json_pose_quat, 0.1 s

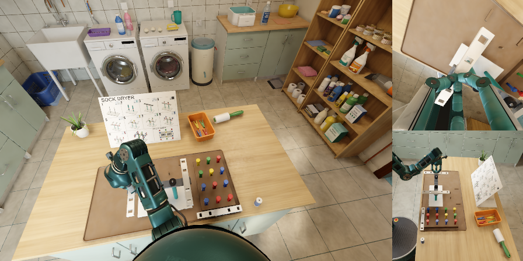R 378 287 1062, 1 1 -100, 26 -96 -1, 0, tips 0 -5 152, 6 3 152, -6 3 152. Base. Head 5 49. Camera 106 6 1735, 66 5 -75, 8 -100 0
{"arm": {"position": [0.378, 0.287, 1.062], "rotation": [0.004, -0.991, -0.132, -0.003], "gripper": 0.000, "thumb": [0.000, -0.005, 0.152], "index": [0.006, 0.003, 0.152], "middle": [-0.006, 0.003, 0.152]}, "base": [0.000, 0.000, 0.000], "head": [0.080, 0.853]}

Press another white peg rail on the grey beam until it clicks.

{"arm": {"position": [0.377, 0.286, 1.061], "rotation": [0.001, -0.991, -0.132, -0.001], "gripper": 0.033, "thumb": [0.000, 0.021, 0.134], "index": [-0.023, -0.013, 0.126], "middle": [0.023, -0.014, 0.126]}}
